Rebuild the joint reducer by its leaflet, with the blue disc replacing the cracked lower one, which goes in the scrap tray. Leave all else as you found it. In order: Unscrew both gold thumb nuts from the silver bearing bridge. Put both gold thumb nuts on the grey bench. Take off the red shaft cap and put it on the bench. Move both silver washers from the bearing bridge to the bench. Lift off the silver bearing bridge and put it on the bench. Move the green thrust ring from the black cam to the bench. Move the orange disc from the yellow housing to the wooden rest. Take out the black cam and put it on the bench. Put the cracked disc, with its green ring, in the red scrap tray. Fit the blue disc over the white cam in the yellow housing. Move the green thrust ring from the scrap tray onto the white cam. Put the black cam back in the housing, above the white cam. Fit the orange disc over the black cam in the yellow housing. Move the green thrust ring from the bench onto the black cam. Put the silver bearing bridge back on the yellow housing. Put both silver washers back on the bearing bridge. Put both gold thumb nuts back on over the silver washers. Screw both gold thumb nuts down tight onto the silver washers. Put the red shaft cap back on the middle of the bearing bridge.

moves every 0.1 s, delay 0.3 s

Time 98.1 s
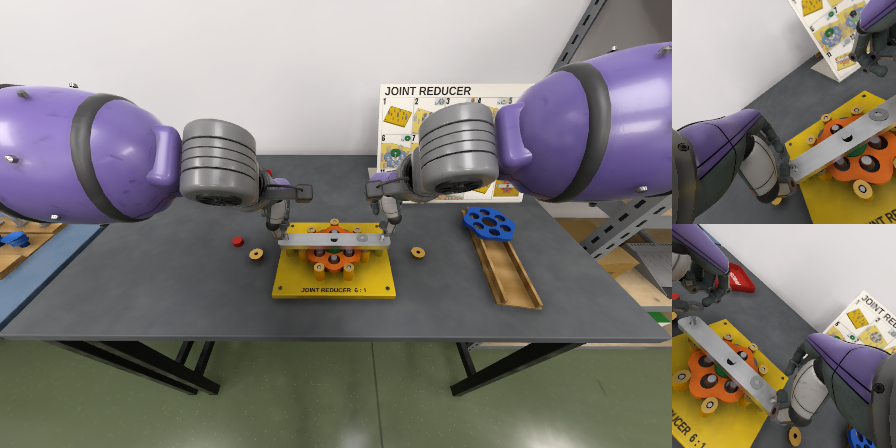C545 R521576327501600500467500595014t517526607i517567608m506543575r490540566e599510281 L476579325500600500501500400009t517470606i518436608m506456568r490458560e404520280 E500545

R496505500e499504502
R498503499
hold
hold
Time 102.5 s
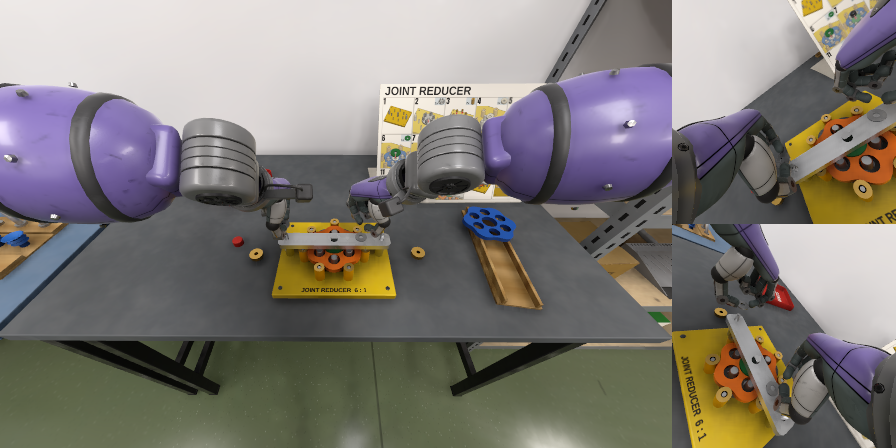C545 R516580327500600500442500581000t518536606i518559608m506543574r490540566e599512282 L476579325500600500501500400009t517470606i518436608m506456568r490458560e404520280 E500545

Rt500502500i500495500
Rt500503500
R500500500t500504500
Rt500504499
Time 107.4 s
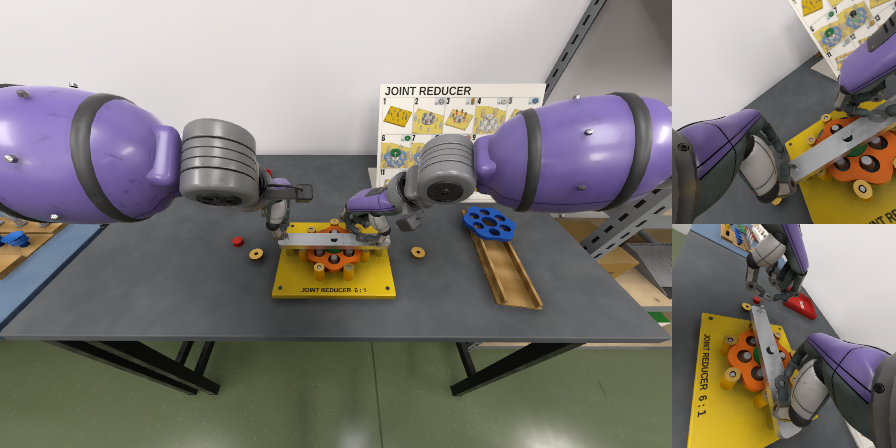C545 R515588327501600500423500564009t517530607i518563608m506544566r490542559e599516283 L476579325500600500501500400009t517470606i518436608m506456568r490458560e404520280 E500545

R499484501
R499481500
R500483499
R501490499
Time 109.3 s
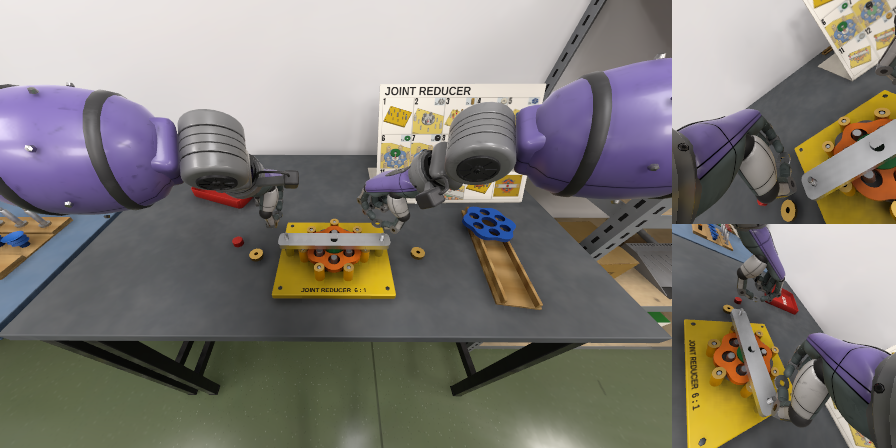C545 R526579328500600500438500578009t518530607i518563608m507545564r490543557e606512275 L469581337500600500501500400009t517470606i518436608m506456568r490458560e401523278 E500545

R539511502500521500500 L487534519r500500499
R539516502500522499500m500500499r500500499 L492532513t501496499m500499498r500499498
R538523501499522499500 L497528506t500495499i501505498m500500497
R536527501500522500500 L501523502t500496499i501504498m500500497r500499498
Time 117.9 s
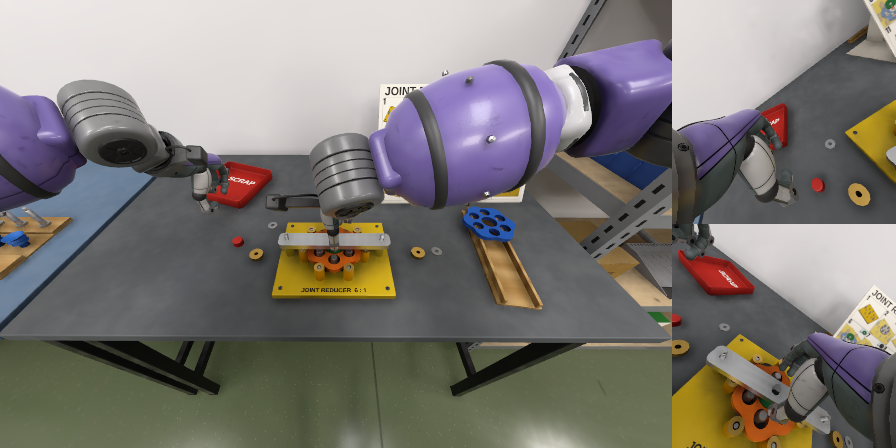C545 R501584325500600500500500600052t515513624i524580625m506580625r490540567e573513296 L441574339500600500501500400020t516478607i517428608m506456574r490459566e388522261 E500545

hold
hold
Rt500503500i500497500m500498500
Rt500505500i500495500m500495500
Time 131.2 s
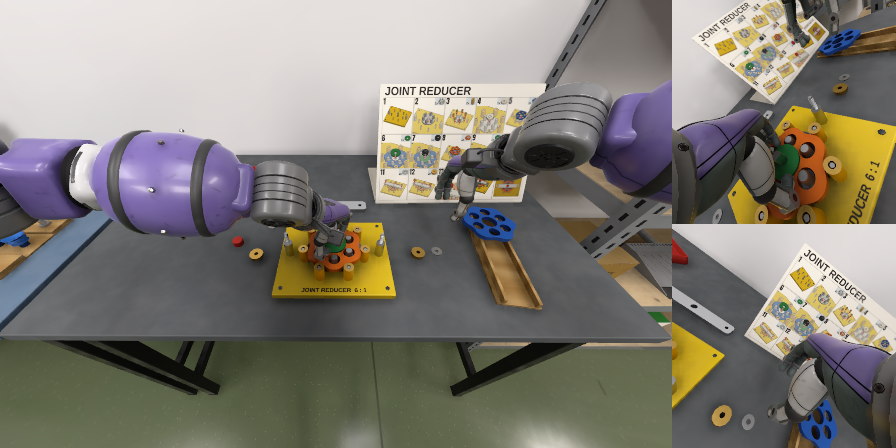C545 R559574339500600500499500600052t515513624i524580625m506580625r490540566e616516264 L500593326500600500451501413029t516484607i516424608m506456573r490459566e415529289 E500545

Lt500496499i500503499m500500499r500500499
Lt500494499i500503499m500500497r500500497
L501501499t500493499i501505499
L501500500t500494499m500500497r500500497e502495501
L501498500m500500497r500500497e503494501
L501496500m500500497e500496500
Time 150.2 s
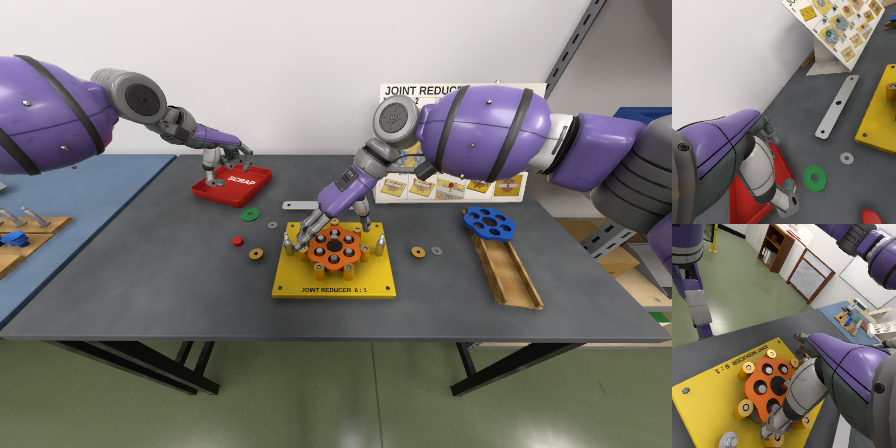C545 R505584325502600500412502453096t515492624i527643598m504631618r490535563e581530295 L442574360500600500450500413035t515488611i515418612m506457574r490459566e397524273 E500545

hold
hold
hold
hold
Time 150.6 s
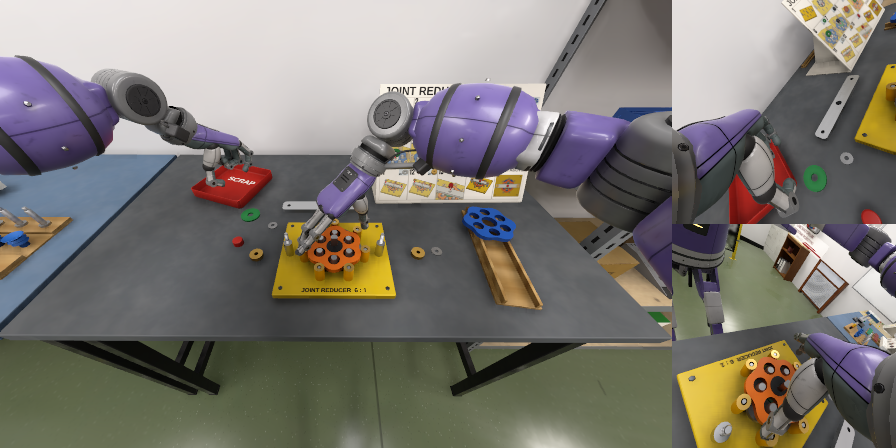C545 R505584325502600501415502448096t515492624i527643598m504631618r490535563e580529296 L442575360500600500450500413035t515488611i515418612m506457574r490459566e397524273 E500545

hold
R500505500
R500509500
R500511500
R499511500
R500509500
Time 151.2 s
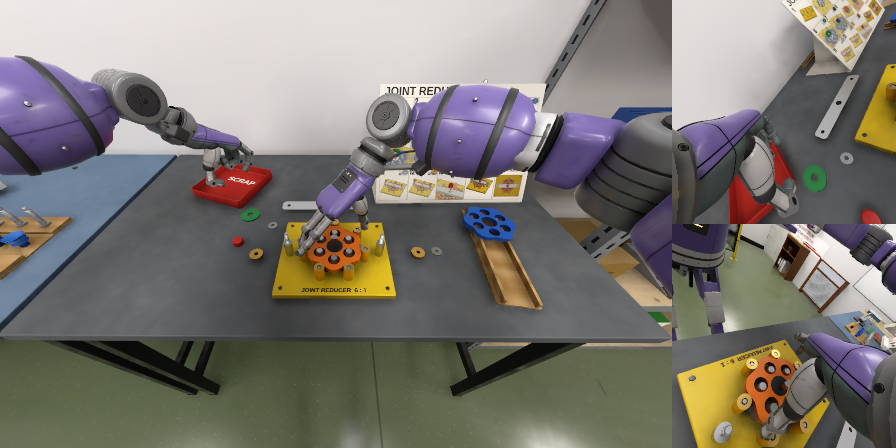C545 R505586325502600501415502448096t515492624i527643598m504631618r490535563e580530296 L442575360500600500450500413035t515488611i515418612m506457574r490459566e397524273 E500545

R500507500
R500506500
R500506500
R500506500
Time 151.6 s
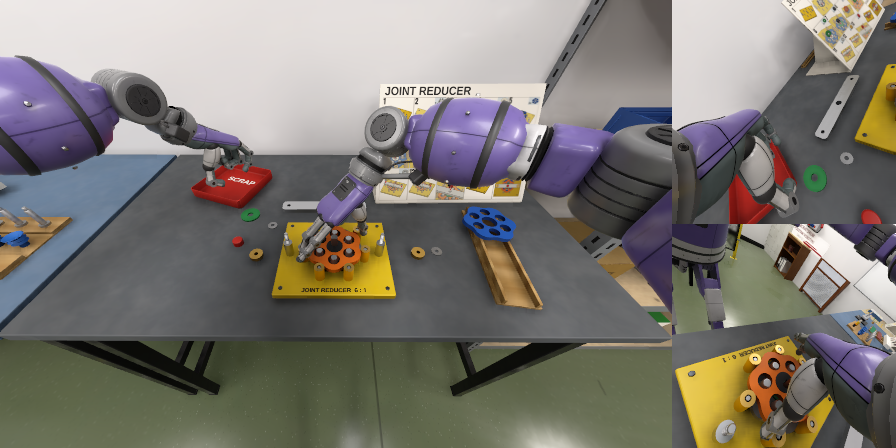C545 R505590325502600501415502448096t515492624i527643598m504631618r490535563e579533296 L442575360500600500450500413035t515488611i515418612m506457574r490459566e397524273 E500545

R499505500
hold
R500501500
hold
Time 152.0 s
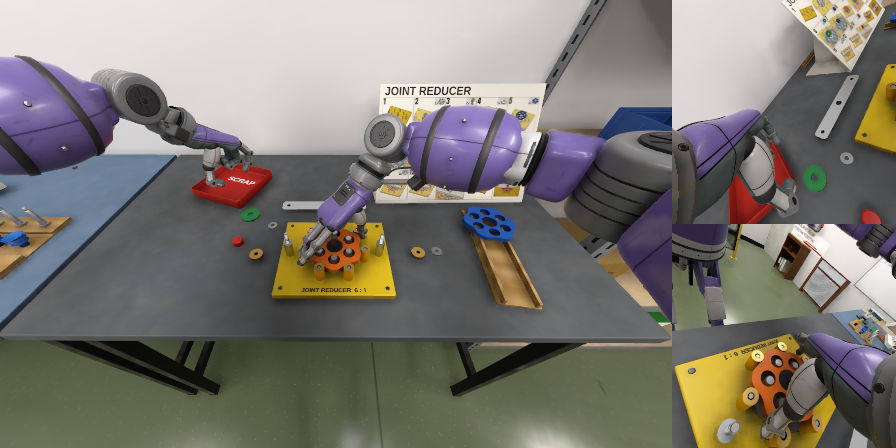C545 R504592325502600501415502448096t515492624i527643598m504631618r490535563e579534296 L442575360500600500450500413035t515488611i515418612m506457574r490459566e397524273 E500545

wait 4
Rt500507500m500494503
hold
Rt500505500
Rt500504500m500496502
Rt499506500m501493503
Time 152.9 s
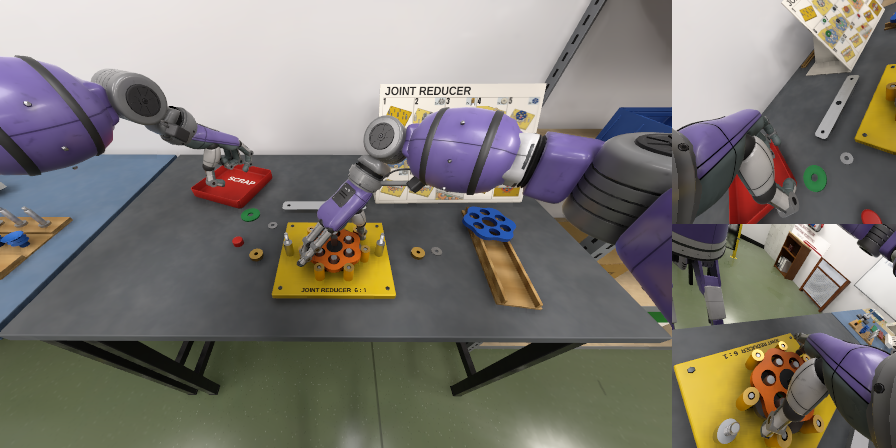C545 R504592325502600501415502448096t515497624i527643598m504628620r490535563e579534296 L442575360500600500450500413035t515488611i515418612m506457574r490459566e397524273 E500545

Rt499508500m501491504
Rm501489505
Rt498506500m501487505
Rt498505501m501485506
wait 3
R501500501500500501500
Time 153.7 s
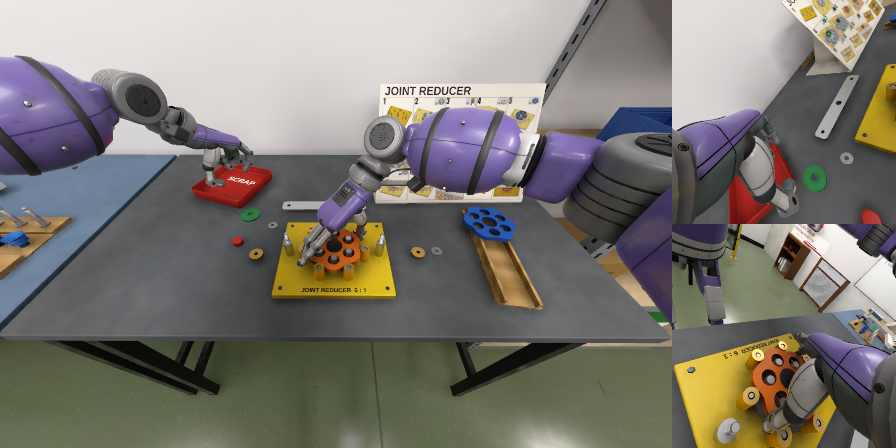C545 R504592325502600501415502448096t514496624i527643598m504625622r490535563e579534296 L442575360500600500450500413035t515488611i515418612m506457574r490459566e397524273 E500545

R501499501500500502500
R501499501500500502500
R501499500499500502500
R501499500
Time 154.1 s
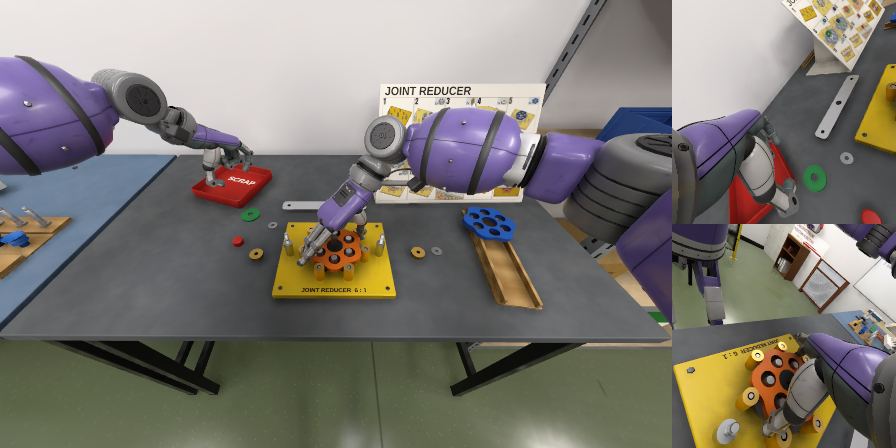C545 R504592325501600501415501448096t514495624i527643598m505624622r490535563e580535296 L442575360500600500450500413035t515488611i515418612m506457574r490459566e397524273 E500545

R501499501500500500500
R501498501
R500498500
R500497500501500499500
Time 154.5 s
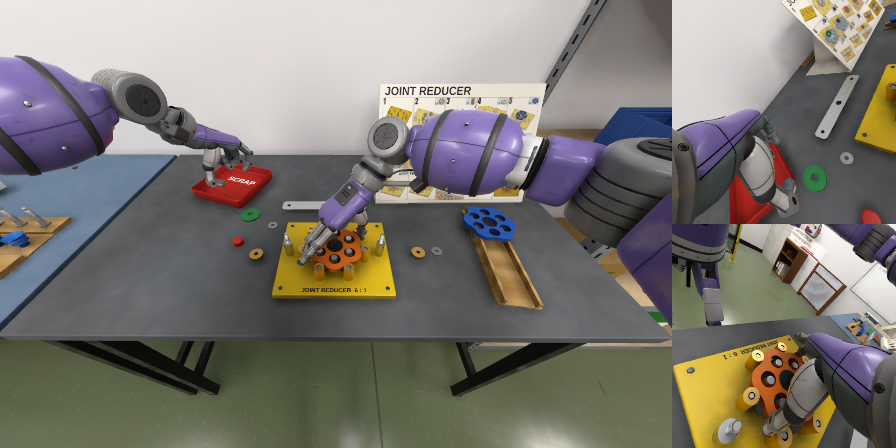C545 R504592325499600500415499448096t514495624i527643598m504624622r490535563e580535295 L442575360500600500450500413035t515488611i515418612m506457574r490459566e397524273 E500545

R501496500501500498500
R501496500
R501496500500500499500
R501495500t502507501m499501499e500493500
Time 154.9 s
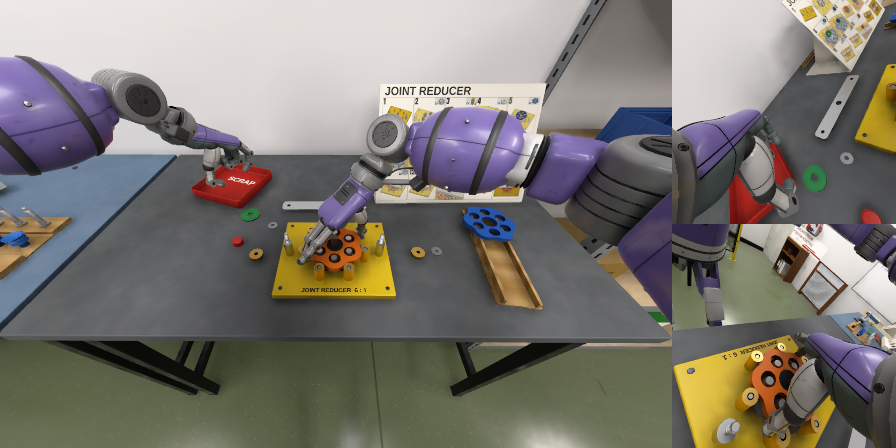C545 R505591325501600501415501448096t514495624i527643598m504624622r490535563e580534296 L442575360500600500450500413035t515488611i515418612m506457574r490459566e397524273 E500545

R501493500t502506501m499502499
R500492500m499502498 L500500500
R499492500t501503501m500498500
R500490500t500502501m501494502
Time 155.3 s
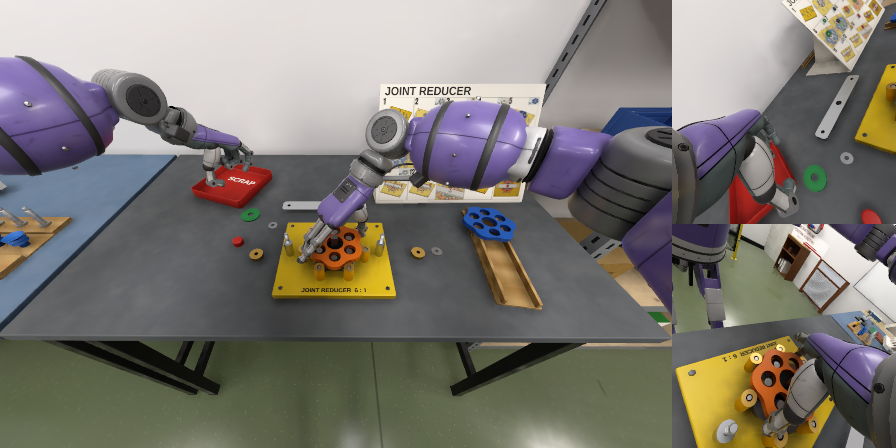C545 R505589325502600501415502448096t515497624i527643598m504627620r490535563e580532296 L442575360500600500450500413035t515488611i515418612m506457574r490459566e397524273 E500545

R500489499t499504501m501491504
R500491500
R500494500
R500492501t499504499m500499501
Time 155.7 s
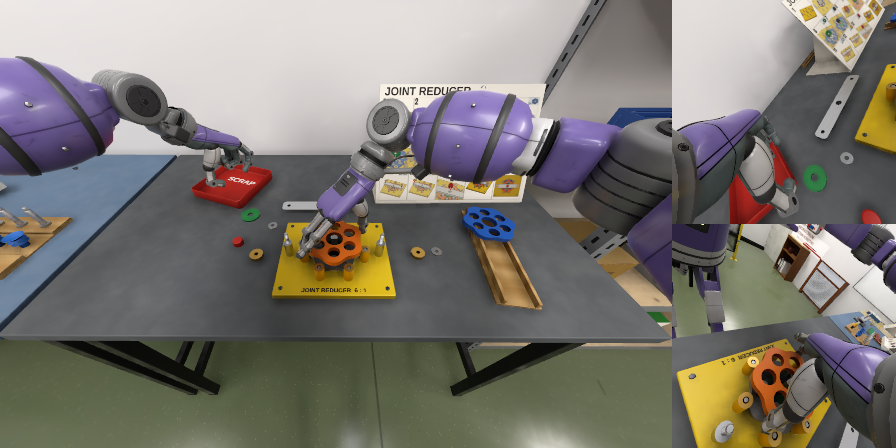C545 R505585325502600501415502448096t516496625i527643598m504626620r490535563e580530296 L442575360500600500450500413035t515488611i515418612m506457574r490459566e397524273 E500545

R501489501t498505499m501498502
R501492500t497505499m501497503
R500497500t498508499m501494504
Rt499508500m500491505
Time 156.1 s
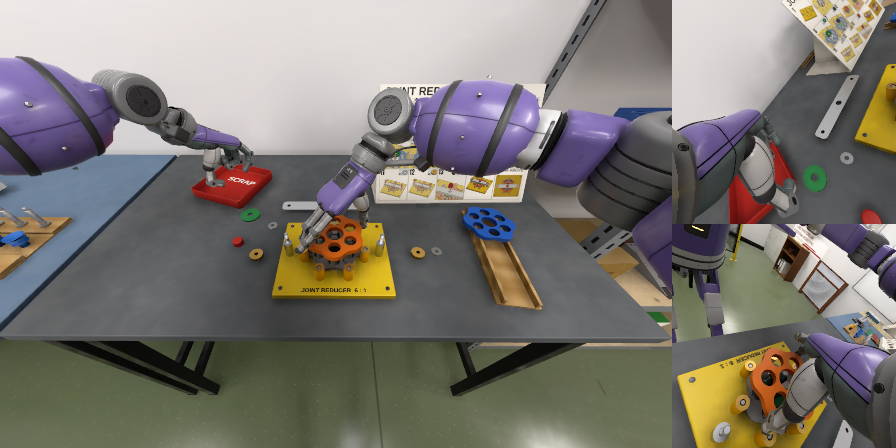C545 R505581325502600501415502448096t515497624i527643598m504627620r490535563e580529296 L442575360500600500450500413035t515488611i515418612m506457574r490459566e397524273 E500545

Rt501507500m500487505
hold
hold
hold
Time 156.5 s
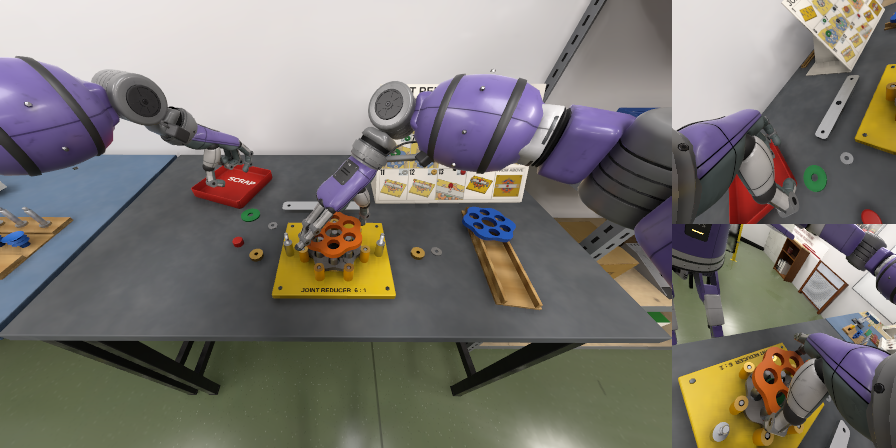C545 R505581325502600501415502448096t514499623i527643598m504628621r490535563e580529296 L442575360500600500450500413035t515488611i515418612m506457574r490459566e397524273 E500545

R503497499
R508495498500501500500
R517493497501504500500
R526494495501507500500e529493485
R536496494500509501500e534495481
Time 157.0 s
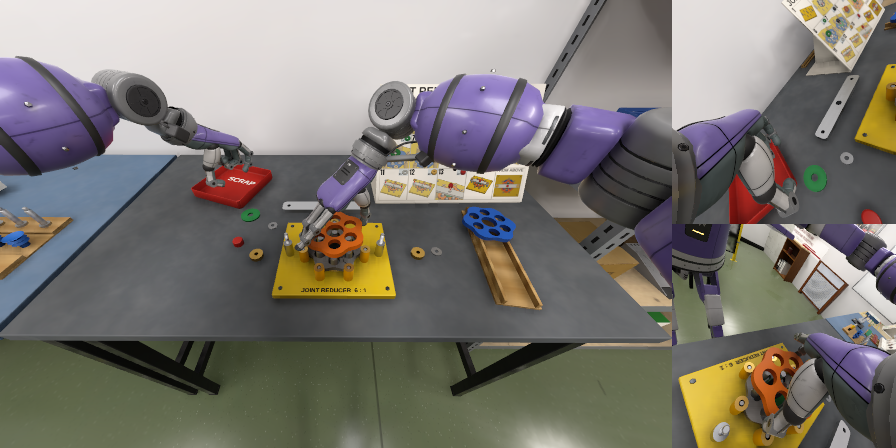C545 R506580325502600501415502448096t515498623i527643598m504626621r490535563e581528295 L442575360500600500450500413035t515488611i515418612m506457574r490459566e397524273 E500545

R543499492500510501500e540499474
R547499492501510501500e540499470
R549500491500510501500
R550500491500511501500
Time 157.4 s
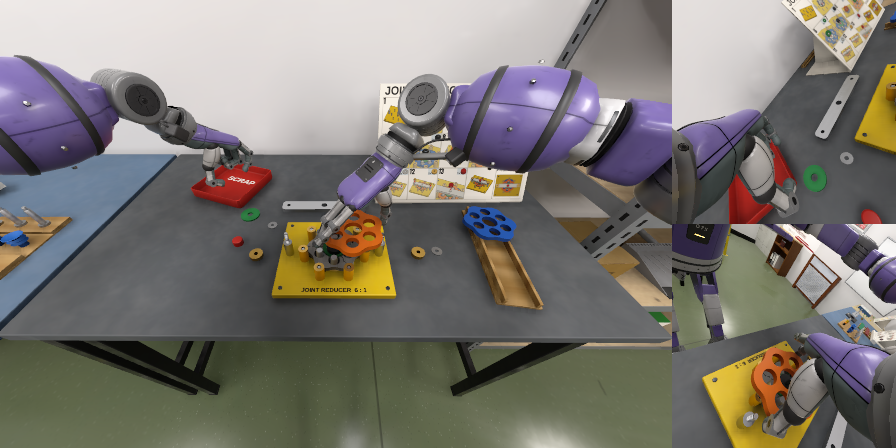C545 R518578323501600502409502458096t515498623i527643598m504626621r490535563e596526287 L442574360500600500450500413035t515488611i515418612m506457574r490459566e397524273 E500545

R549502491500510500500
R547504491500510500500
R546507491500510501500
R546510491501510501500t499500501m500497501
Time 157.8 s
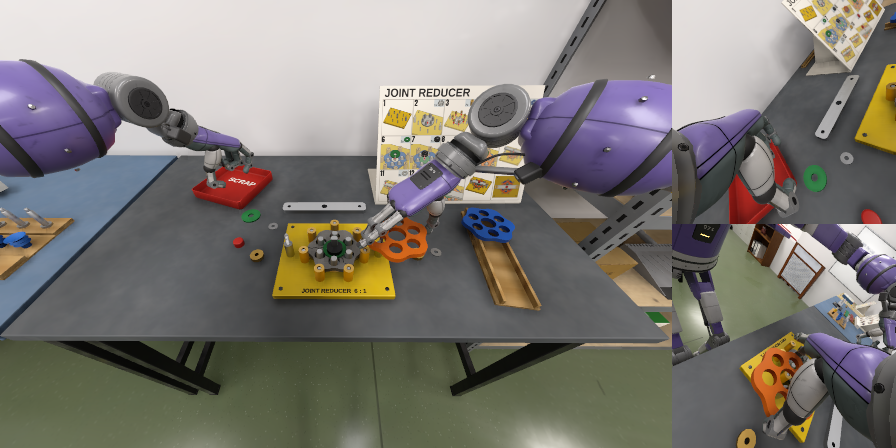C545 R542579319500600503403501474096t516499624i527643598m504627621r490535563e612529272 L441576361500600500450500413035t515488611i515418612m506457574r490459566e397524274 E500545

R547512491501510500500t498499501m501495501
R547513491501510500500t497500501m501492501
R547514492500510500500t497504502m501492502
R544513492500510500500t498508501
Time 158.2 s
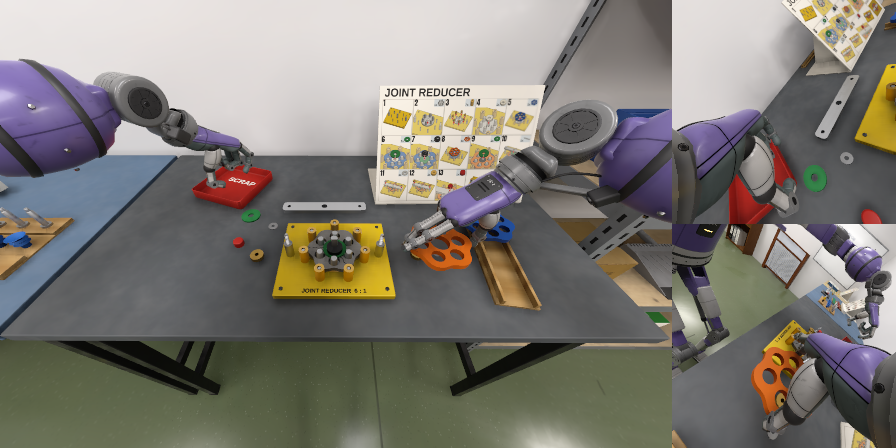C545 R559582316499600504401500487096t516497624i527643598m504627621r490535563e622531256 L442576361500600500450500413035t515488611i515418612m506457574r490459566e397524274 E500545

R544513491501510500500t500512501m500494504
R540512491501509500500
R534511493501508500500
R523507496500505500500
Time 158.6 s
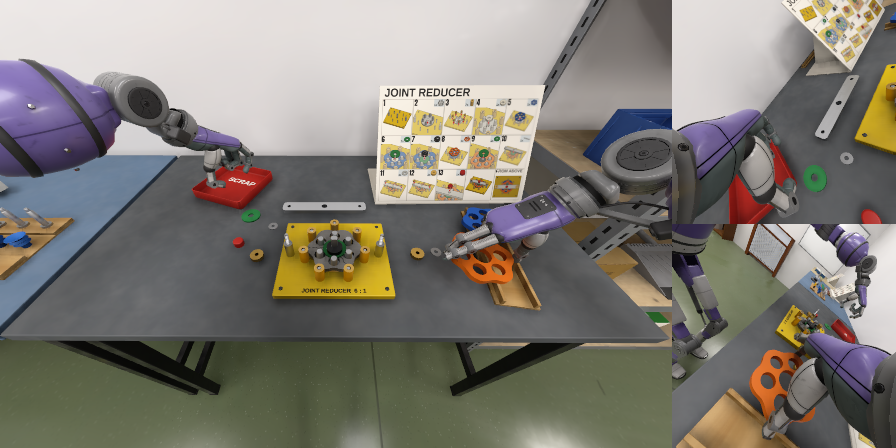C545 R579588313499600505400499502096t513495625i527643598m505625620r490535563e627532243 L442576361500600500450500413035t515488611i515418612m506457574r490459566e397524273 E500545

R515504497500503500500
R507502499
hold
hold
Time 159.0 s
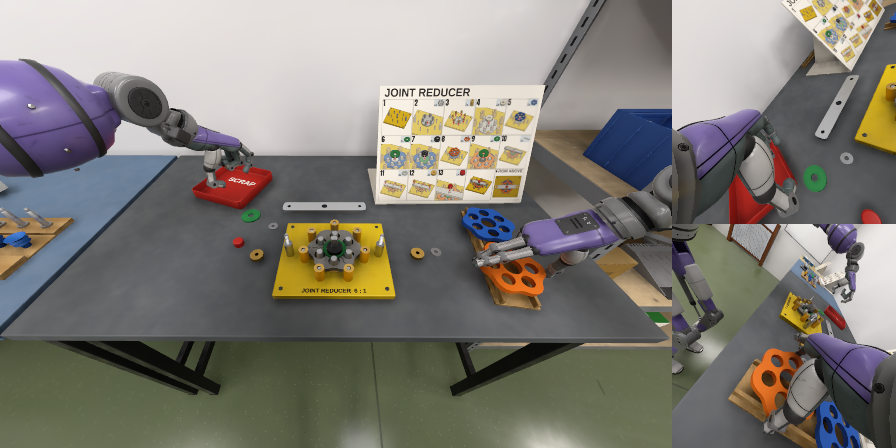C545 R592592310499600506401499512096t514497624i527643598m504626621r490535563e628532237 L441575361500600500450500413035t515488611i515418612m506457574r490459566e397524274 E500545

hold
hold
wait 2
R500502502497500499500
R500505504494500498500
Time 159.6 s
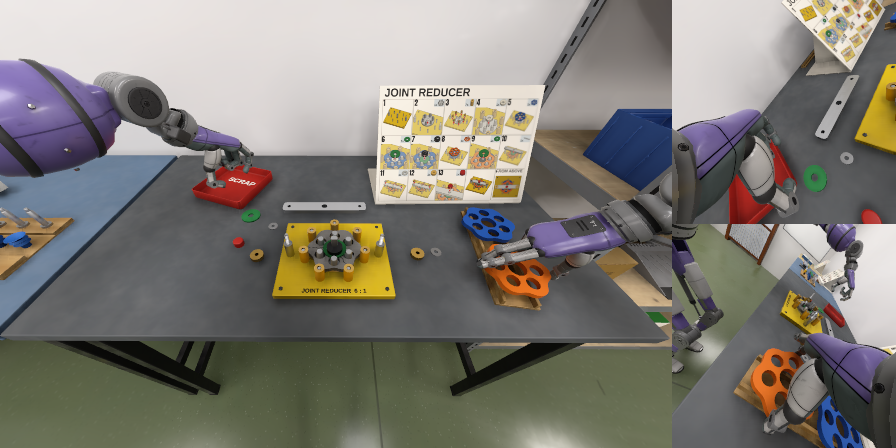C545 R593593310500600506401499513096t514497624i527643598m504626621r490535563e628532237 L442576361500600500450500413035t515488611i515418612m506457574r490459566e397524274 E500545

R500507503495500498500
R499508501
R500507500
R500505500
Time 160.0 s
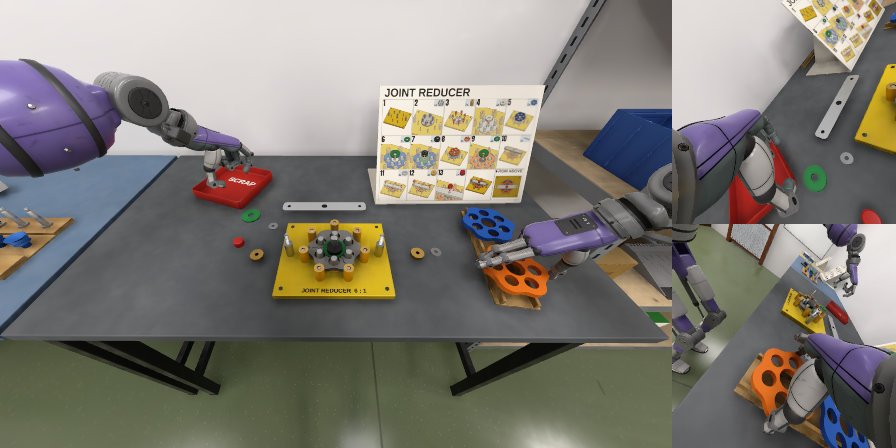C545 R593594311502600500401502513096t514497624i527643598m504626621r490535563e627533240 L442576361500600500450500413035t515488611i515418612m506457574r490459566e397524273 E500545

R500503501
R500502501
hold
R500501500
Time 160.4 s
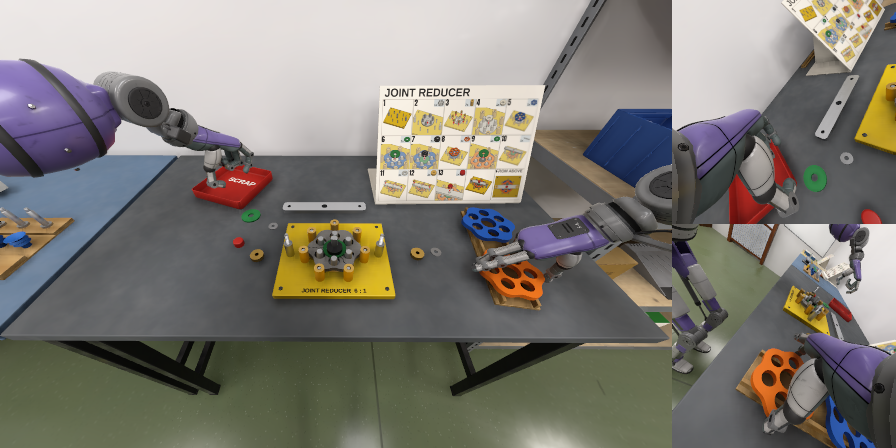C545 R593597311502600500401502513096t514497624i527643598m504626621r490535563e627534241 L442576361500600500450500413035t515488611i515418612m506457574r490459566e397524274 E500545

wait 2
Rt498492499m500508496
Rt497483495m500514493
Rt498487495m500516491
Rt500492496m500506496
